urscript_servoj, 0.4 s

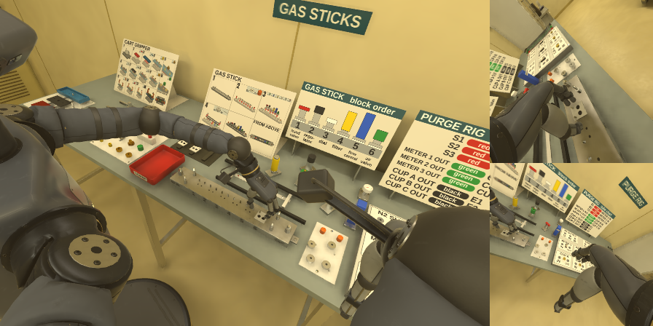R joints 50 122 -26 110 117 -71 4, 351 -493 1207, 0 0 -100, 100 0 0, 96, tips 15 -12 123, 21 106 124, 4 106 125, -13 107 122, -28 104 102. L joints 75 0 -84 72 77 -54 -5, 520 -188 901, 0 0 -100, -26 97 0, 44, tips 15 -17 124, 24 -76 126, 6 -76 125, -10 -43 57, -22 -42 51. Torso joints 677. Base. Camera 117 -455 1520, 56 49 -66, 71 -70 8
servoj([0.8692, 2.1326, -0.4595, 1.9139, 2.0481, -1.2323, 0.0662]) # right
rq_move(0) # right
set_thumb([0.015, -0.012, 0.123]) # right
set_index([0.021, 0.106, 0.124]) # right
set_middle([0.004, 0.106, 0.125]) # right
set_ring([-0.013, 0.107, 0.122]) # right
set_little([-0.028, 0.104, 0.102]) # right
servoj([1.3092, 0.0017, -1.4605, 1.2640, 1.3377, -0.9449, -0.0835]) # left
rq_move(138) # left
set_thumb([0.015, -0.017, 0.124]) # left
set_index([0.024, -0.076, 0.126]) # left
set_middle([0.006, -0.076, 0.125]) # left
set_ring([-0.010, -0.043, 0.057]) # left
set_little([-0.022, -0.042, 0.051]) # left
set_torso([0.677])
set_base([0.000, 0.000, 0.0000])

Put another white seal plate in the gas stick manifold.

servoj([0.8716, 2.1324, -0.4625, 1.9122, 2.0485, -1.2326, 0.0635]) # right
servoj([1.3045, 0.2536, -1.4389, 1.4471, 1.4184, -0.9643, -0.1864]) # left
rq_move(133) # left
set_thumb([0.015, -0.016, 0.124]) # left
set_middle([0.006, -0.078, 0.125]) # left
set_ring([-0.010, -0.041, 0.065]) # left
set_little([-0.021, -0.039, 0.058]) # left
set_base([0.000, 0.000, 0.0001])
